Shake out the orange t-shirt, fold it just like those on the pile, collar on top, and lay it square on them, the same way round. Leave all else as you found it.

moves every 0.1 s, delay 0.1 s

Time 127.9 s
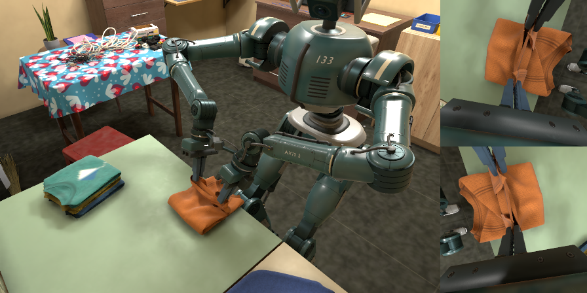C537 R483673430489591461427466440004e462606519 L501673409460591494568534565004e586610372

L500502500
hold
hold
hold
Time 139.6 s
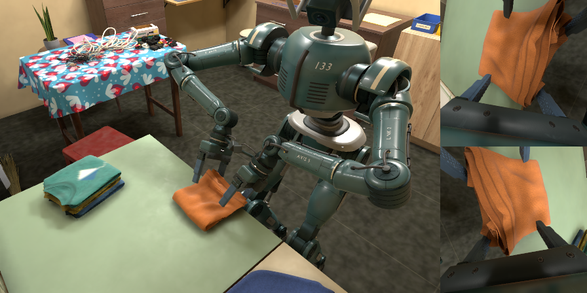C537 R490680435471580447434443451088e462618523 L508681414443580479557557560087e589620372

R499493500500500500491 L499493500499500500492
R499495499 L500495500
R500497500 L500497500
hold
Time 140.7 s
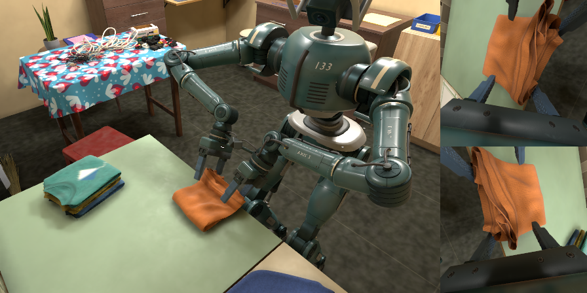C537 R490678435471579446435442451075e462616524 L508678414442578477556558559075e588619371

R503501502497501503500 L505502504494499507500
R503501503497500504500e501503499 L505501505493499508500
R503500502496500504500 L506501505493499508500
R502500502496501504500 L504500504494499508500
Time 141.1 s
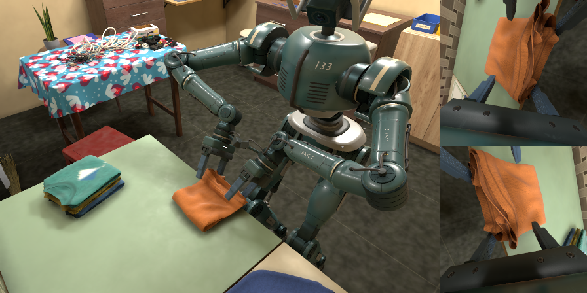C537 R491678436467575443437437454075e462618524 L510678416435570470549569554075e588623372

R501501502497501503500 L503500503494499507500
R501500500498500502500 L501499501494499507500e495505503
R499499499499500502500 L499499499495499506500
R499499499499500502500 L498497498495499506500
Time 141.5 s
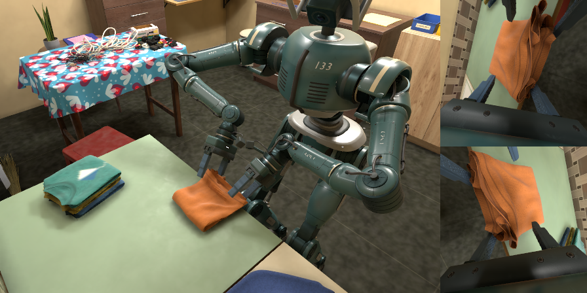C537 R491678437463571440439433457075e463620524 L511678417428559463540578548075e587626374

R499499499498500502500 L499497499495499505500
R499500498 L499497499496499505500
R498499498499500501500 L498498499497499505500
L499499499497499503500
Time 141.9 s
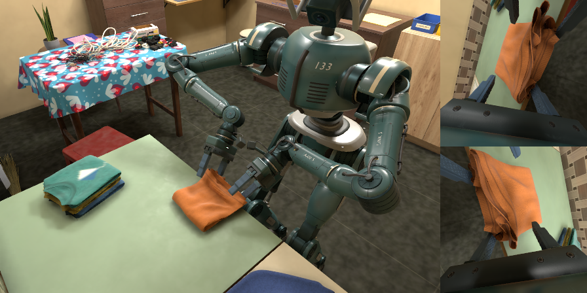C537 R491678436462569439441431459075e463621524 L511677416425551459533584543075e586628375

L499499499498500502500
R499500500
hold
hold
hold
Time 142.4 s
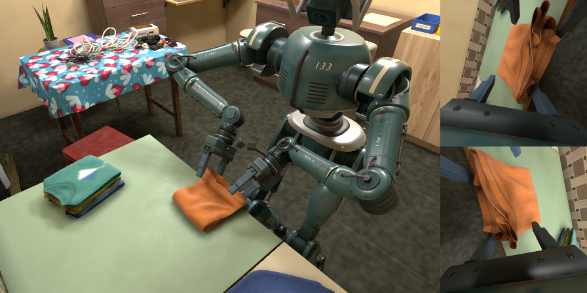C537 R490677436461569439441430459075e463621524 L510676416423548457531586542075e586629375

R501501500500500500507 L502501502500500500505
R502503501501500499514 L504501503500500500510
R503506502502500497500 L506502505
R503507503503500496506 L507502506500500500505
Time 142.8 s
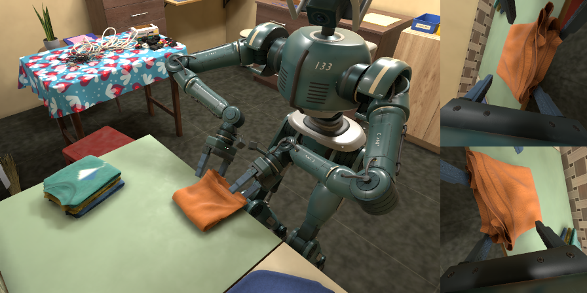C537 R491678436462570439441431458089e463621524 L511677417423548458531586542085e586630375

R503508503503500497500 L507503507
R502508502503500497504 L506504506
R502508502503499498500 L505506504
R502507502502499498504 L503507503500500500505
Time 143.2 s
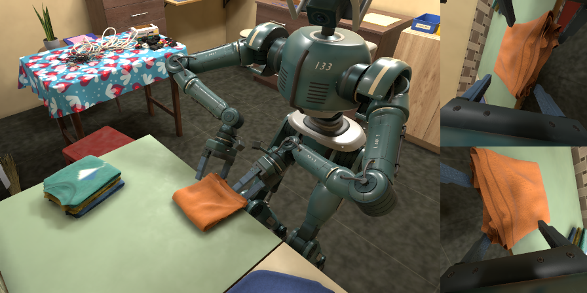C537 R492682437466574442437436455099e463621524 L514678420423548458531586542090e586632376

R503508502502500498500 L502510502500500499500
R502509502501500498503e500500499 L502512502501500499500
R501508501501500499500 L502512502501500499500
R501507501501500499504 L502511501501500499505
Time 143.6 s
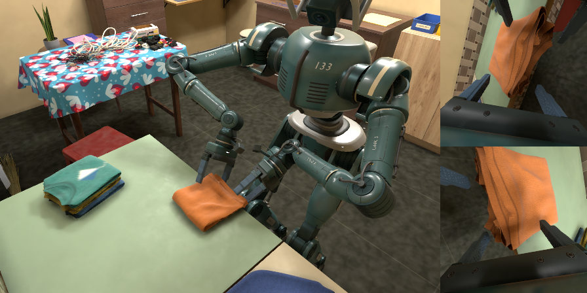C537 R493685438468576444436439453106e463622523 L515683421424549458532585542095e586634377

R501505501 L501509501501500499500e499500500
R501504501 L501506500
hold
hold
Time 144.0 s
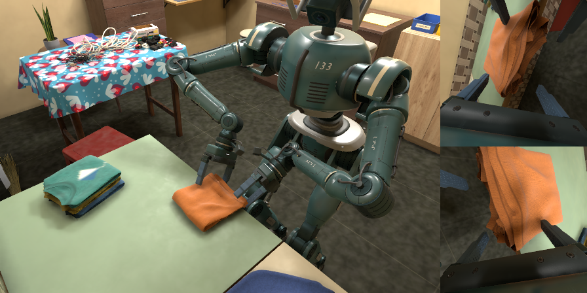C537 R493687438469577444436440453110e463622523 L516686421424550458532584543100e586635378

L500500500
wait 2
R498500499 L498500499
R497501497 L496500497
R495502495 L493500494
R494502494 L491500491
